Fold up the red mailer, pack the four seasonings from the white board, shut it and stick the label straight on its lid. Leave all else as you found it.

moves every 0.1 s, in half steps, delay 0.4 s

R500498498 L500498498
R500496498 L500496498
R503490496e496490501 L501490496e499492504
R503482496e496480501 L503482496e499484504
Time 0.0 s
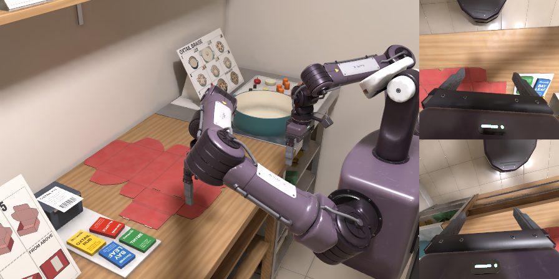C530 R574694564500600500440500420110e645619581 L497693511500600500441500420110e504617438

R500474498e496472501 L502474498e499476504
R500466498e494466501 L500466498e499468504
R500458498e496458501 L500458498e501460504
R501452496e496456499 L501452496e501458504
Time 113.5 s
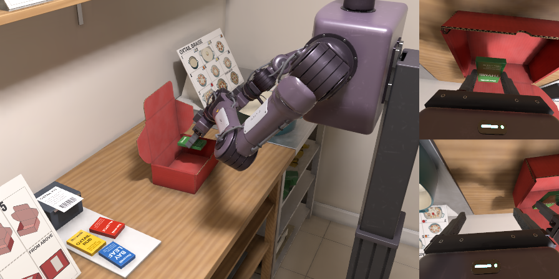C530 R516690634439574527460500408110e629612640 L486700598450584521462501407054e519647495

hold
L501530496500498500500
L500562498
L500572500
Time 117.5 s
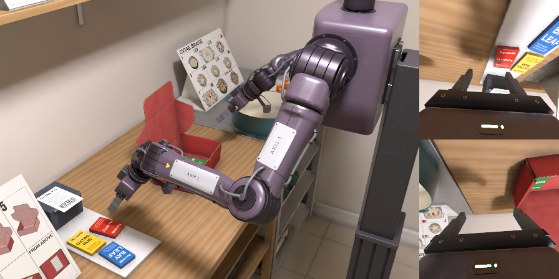C530 R516690634439574527460500408110e629612640 L432705511449584520464500407075e523645441

hold
hold
hold
L502516500
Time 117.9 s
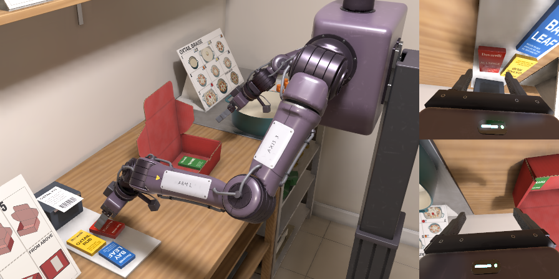C530 R516690634439574527460500408110e629612640 L427711507449584520464500407075e522645441

L502532500
L504536499
R502498498 L502532498
L502520498
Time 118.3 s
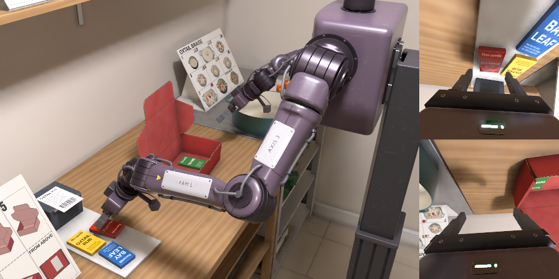C530 R516690634439574527460500408110e629612640 L427711506449584519464500407075e522645441

hold
hold
L502498498500500500475
hold
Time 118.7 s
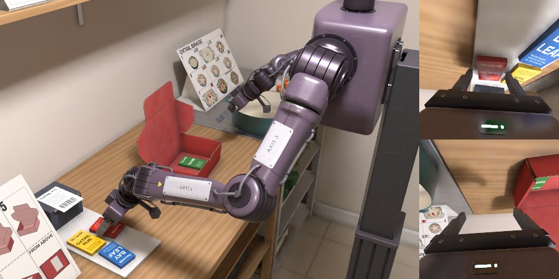C530 R516690634439574527460500408110e629612640 L428720507449584519464500407075e522646443

hold
hold
hold
hold
L502492500
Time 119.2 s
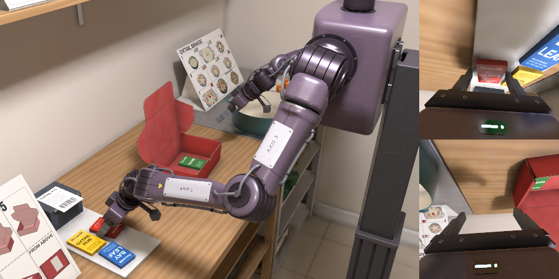C530 R516690634439574527460500408110e630612640 L428720506449584519464500407071e522646443

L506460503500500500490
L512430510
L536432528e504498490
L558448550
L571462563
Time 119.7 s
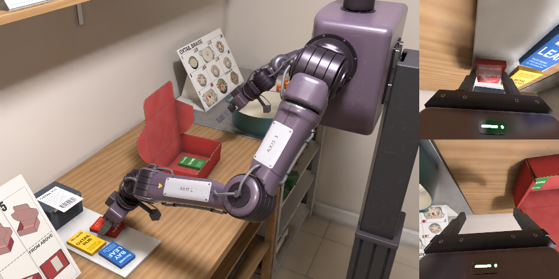C530 R516690634439574527460500408110e629612640 L428719507449584519464500407057e522646443

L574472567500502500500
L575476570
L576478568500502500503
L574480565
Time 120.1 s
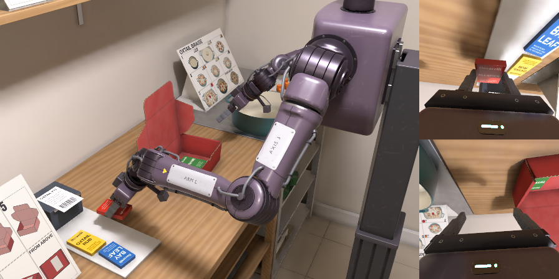C530 R516690634439574527460500408110e630612640 L435706513449584519464500407057e524646441

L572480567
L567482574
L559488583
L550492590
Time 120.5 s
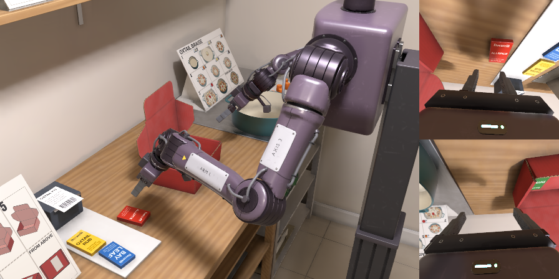C530 R516690635439574527460500408110e629612640 L453700531449584520463500407047e528650445

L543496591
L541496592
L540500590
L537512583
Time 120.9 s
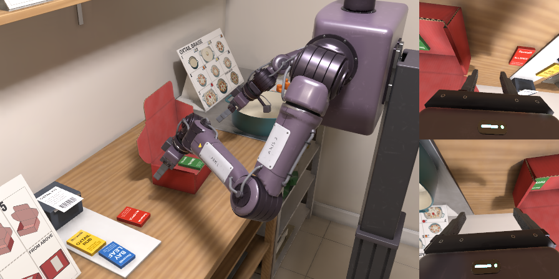C530 R516690634439574527460500408110e629612640 L466697547449584520463500407050e526652452

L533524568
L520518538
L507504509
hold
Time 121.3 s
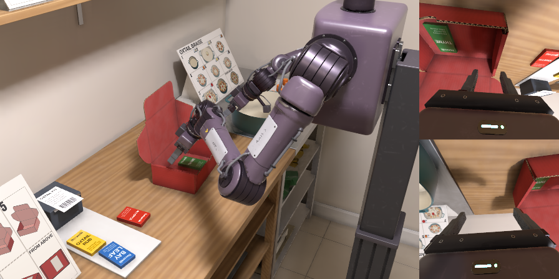C530 R516690635439574527460500408110e629612640 L474697568449584520463500407050e520652468

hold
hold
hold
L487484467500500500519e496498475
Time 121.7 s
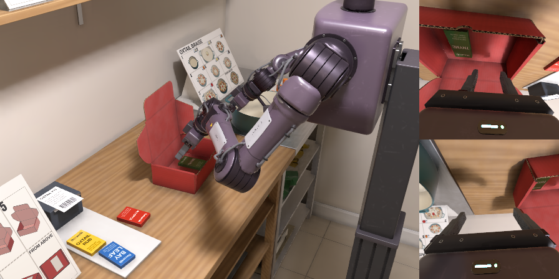C530 R516690635439574527460500408110e629612640 L478700578449584520463499407050e518651477

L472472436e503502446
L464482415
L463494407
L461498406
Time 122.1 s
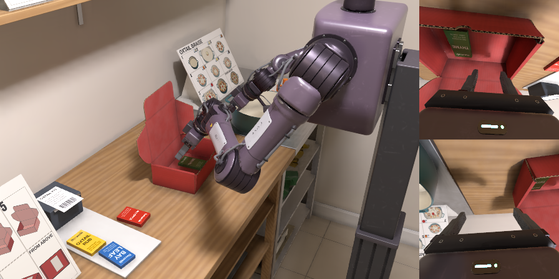C530 R516690634439574527460500408110e629612640 L478700578449584520463500407050e518651477

L458500410
L455506415500502500500
L451514419e514492452
L446518424e503488460
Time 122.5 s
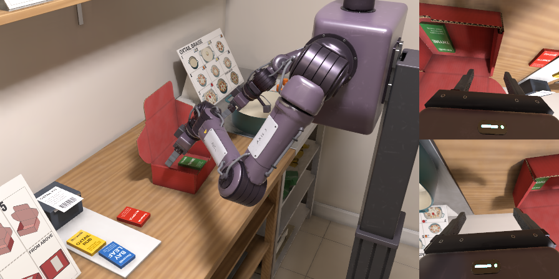C530 R516690634439574527460500408110e629612640 L471697561450584520463500407069e521652462

L441522427e501488470
L439526429500502500500e498488473
L442532433
L456552448500502500500
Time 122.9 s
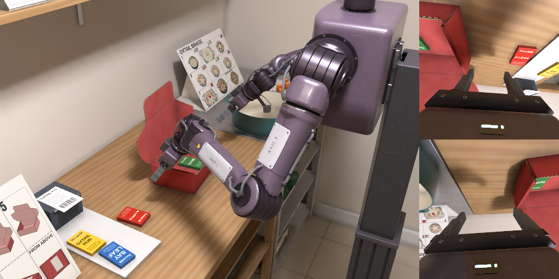C530 R516690635439574527460500408110e629612640 L462698542450584521462500408069e527651449

L473568467
L488546486
hold
L502498500
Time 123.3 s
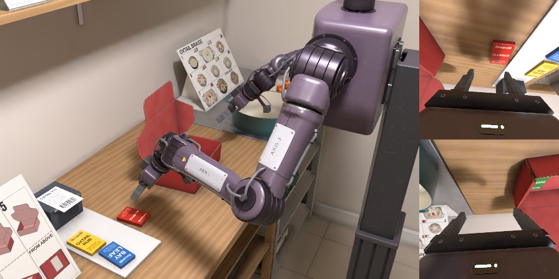C530 R516690634439574527460500408110e629612640 L448704526450584521461500408069e527648442

hold
L502502498
L500514498
L500528500
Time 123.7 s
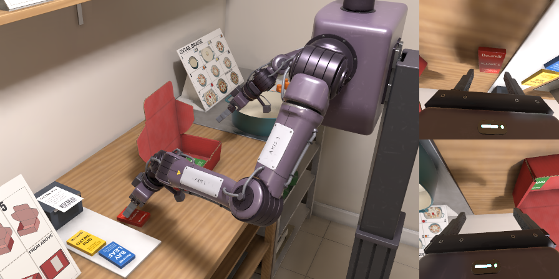C530 R516690634439574527460500408110e629612640 L444714522450584522460500408069e526647442

L500534502500498502500
L500530500
L502518498
hold
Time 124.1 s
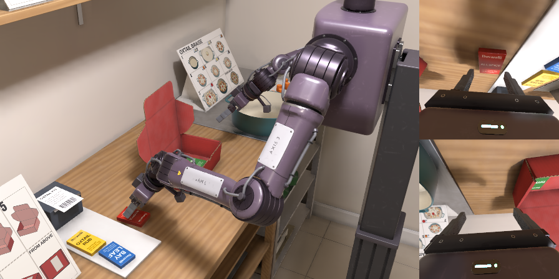C530 R516690634439574527460500408110e629612640 L444717522450584521460500408069e526648442

hold
L502498498500500500477
hold
hold
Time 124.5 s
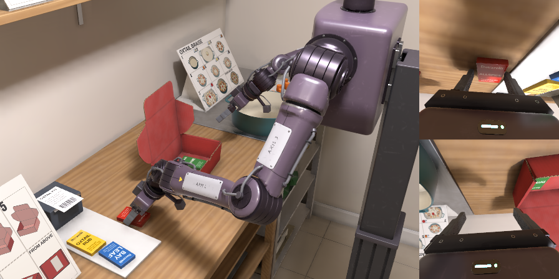C530 R516690635439574527460500408110e629612640 L444722523449584521461500408069e526648444

hold
hold
hold
L502492498
L504460503
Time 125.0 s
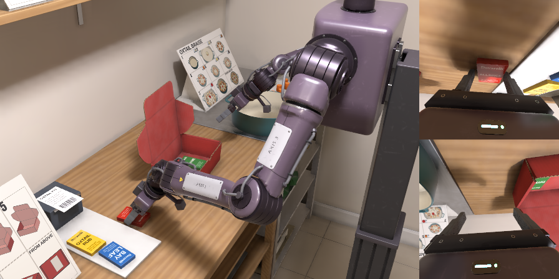C530 R516690634439574527460500408110e629612640 L444722523449584521461500408058e526648444

L511426508
L532420526
L553432546500498500500e504508511
L563442559e502512523
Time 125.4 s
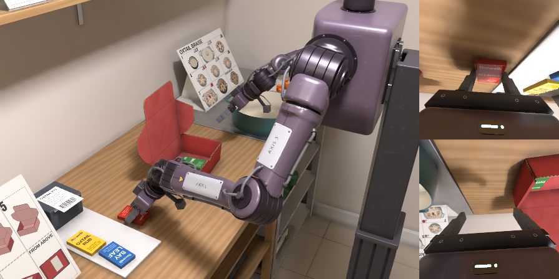C530 R516690634439574527460500408110e629612640 L445721523450584521461499408057e526648444

L566450568500498500500e503516533
L564462576e495516544
L561470583e483512554
L552480588e475506563
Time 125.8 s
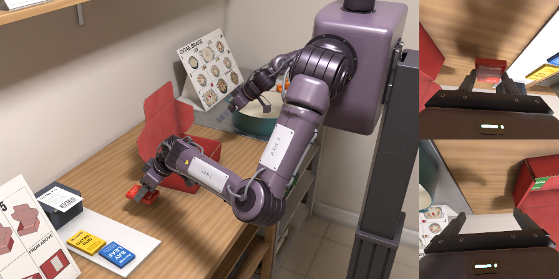C530 R516690634439574527460500408110e629612640 L453704530449584521462499408057e527649443

L545492593e472502570
L543498594e473498577
L543500593e476496581
L540512586e481494578
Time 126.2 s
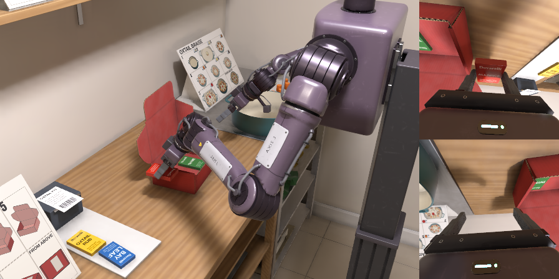C530 R516690635439574527460500408110e629612640 L466697549449584520463499407057e526652451

L534524573
L522516540
L509504510
hold
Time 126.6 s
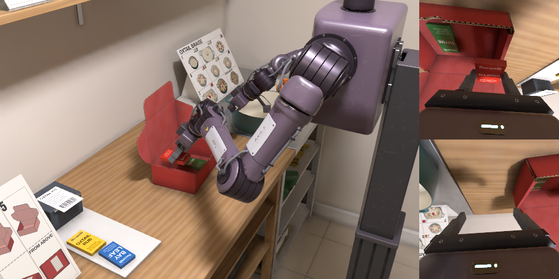C530 R516690635439574527460500408110e629612640 L476698573449584520463499407057e518651472

hold
hold
hold
L500530498
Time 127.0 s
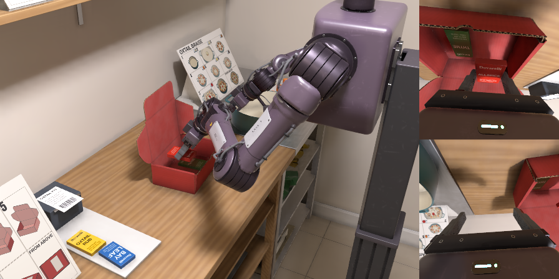C530 R516690635439574527460500408110e629612640 L478700578449584520463499407057e518650477

L501562496
L501574494
L501570496
L502556498
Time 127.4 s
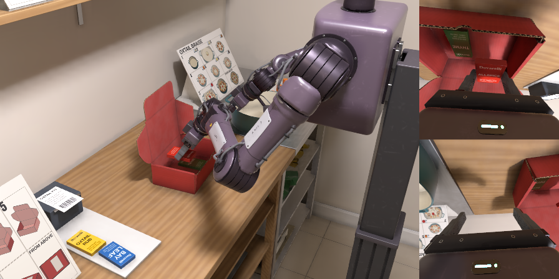C530 R516690635439574527460500408110e629612640 L478703578449584520462499407057e518650477

L502540498502500500515
L503520496502500500513
L503504496
hold
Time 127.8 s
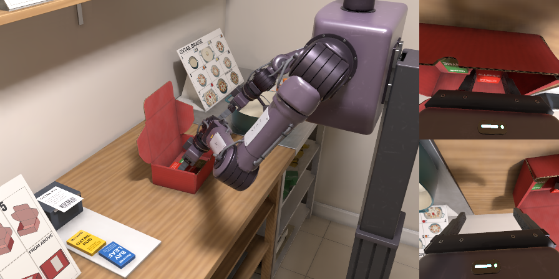C530 R516690635439574527460500408110e629612640 L478717578449584520463499407057e518650479

hold
hold
L500492498
L500452498
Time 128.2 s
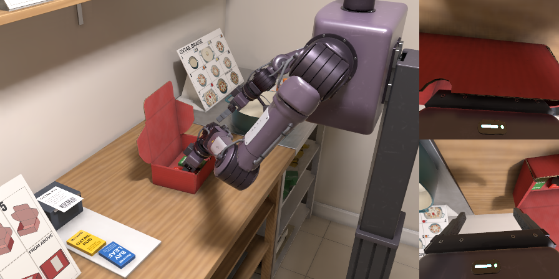C530 R516690635439574527460500408110e629612640 L478721578449583521463500407067e518650480

L501410496500500500506
L496396487
L490402474
L475434443
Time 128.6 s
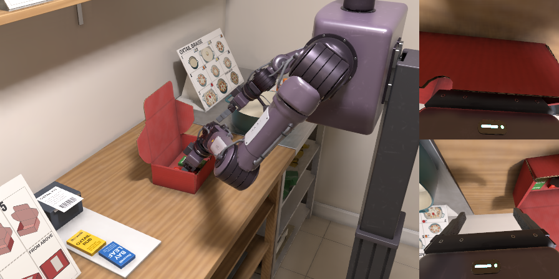C530 R516690635439574527460500408110e629612640 L478717578449584521462500407070e518650479

L464472413e514506431
L457492395e519504422
L455498393e527502425
L459502398e532500432
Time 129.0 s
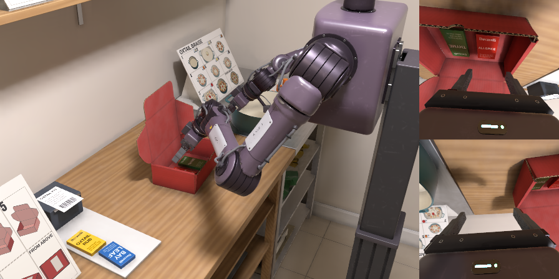C530 R516690635439574527460500408110e629612640 L476697572449584521462500407076e519651471

L460504400500502500500e533496437
L458508400500506500500e532494441
L458512400500510500500e528490444
L460514400498510500500e522482445
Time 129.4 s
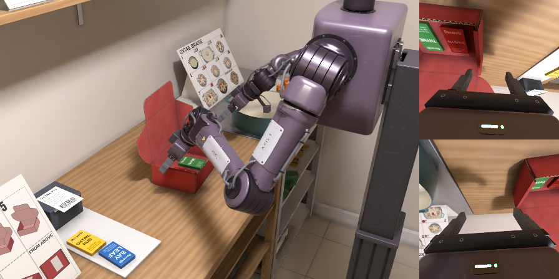C530 R516690634439574527460500408110e629612640 L468696552449584521462500407076e523652457

L460512400500510500500e513474445
L462512400500512500500
L460512398500512500500
L460512400500512500500
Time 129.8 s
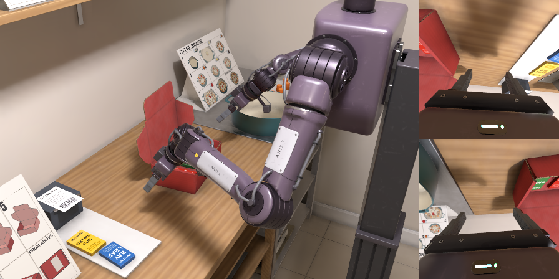C530 R516690635439574527460500408110e630612640 L458699527451584524456500410076e532649439

L460512400500510500500
L460512400500510500500
L461514404500512500500
L467534417500510500500
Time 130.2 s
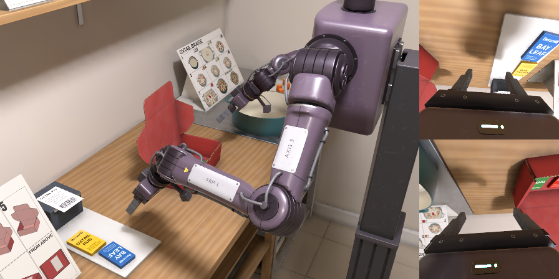C530 R516690634439574527460500408110e629612640 L450702507453584528449500414076e534643429

L475550435498506500500
L488534465498504502500
L498510489
hold
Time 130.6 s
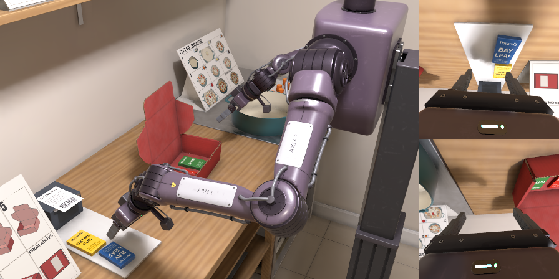C530 R516690634439574527460500408110e629612640 L441705485456584532442501419076e534635420

L504498501
hold
hold
L504514499
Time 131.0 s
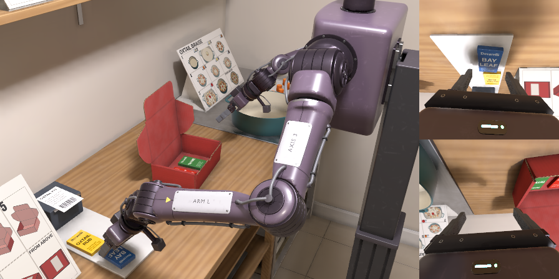C530 R516690634439574527460500408110e629612640 L439712479456584533439500420076e533634420

L508530499
L506536501
L504532501
L502518500
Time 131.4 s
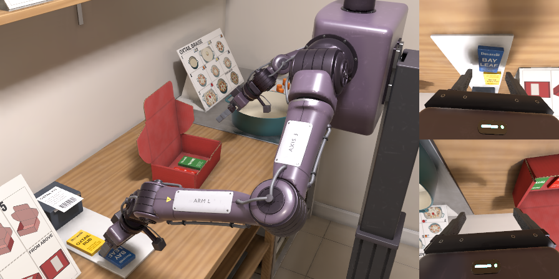C530 R516690634439574527460500408110e629612640 L439712479456584533440499420076e533634420

hold
hold
L502498498500500500469
hold
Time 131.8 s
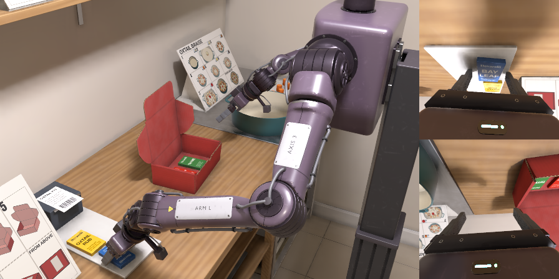C530 R516690634439574527460500408110e629612640 L439720479456584533440500420076e534637423

hold
hold
hold
hold
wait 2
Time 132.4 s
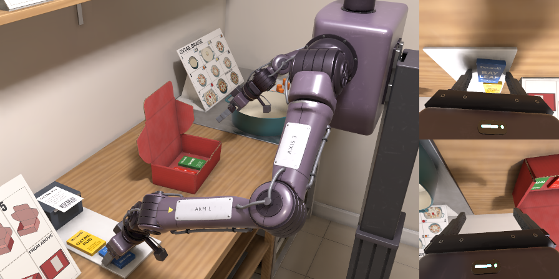C530 R516690634439574527460500408110e629612640 L439720479456584533440500420071e534637423

L504492501
L505458505
L508428515502498500490
L521434544500494498500
L534454573500490500500
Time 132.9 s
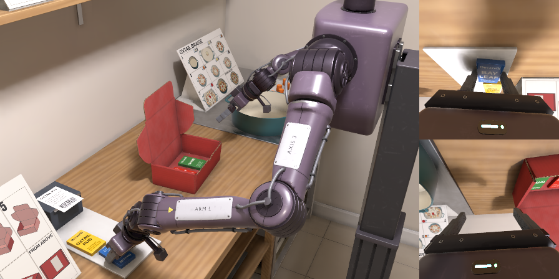C530 R516690634439574527460500408110e629612640 L439720479456584533440500420052e534637423

L537468592500488500500
L539476596500488500500
L541480596500490500500
L539482594500490500500
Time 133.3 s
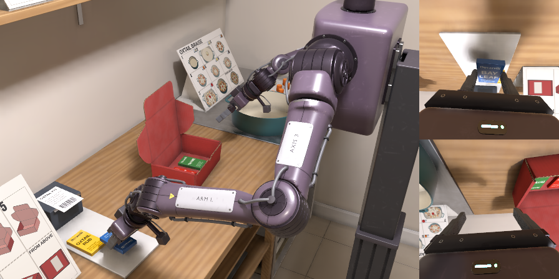C530 R516690634439574527460500408110e629612640 L442707486456584531442500418052e535636421

L539480594502488500500
L543480594502488500500e489532555
L543480594500488500500e482526556
L541482594500490500500
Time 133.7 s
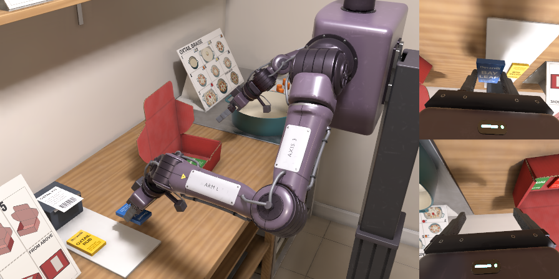C530 R516690634439574527460500408110e629612640 L450702508453584527450500414052e535644430

L541486594500492500500
L539488594500492502500
L541490596
L542494596
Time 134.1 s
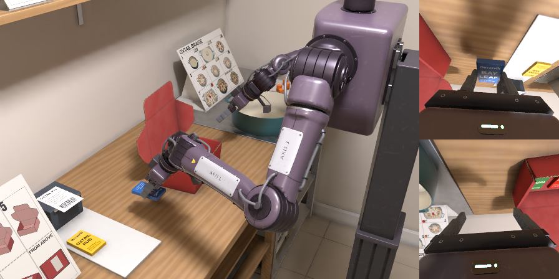C530 R516690634439574527460500408110e629612640 L458699526451584523457500410052e533649439

L543496594
L543498594502500498500
L544498597
L544498597
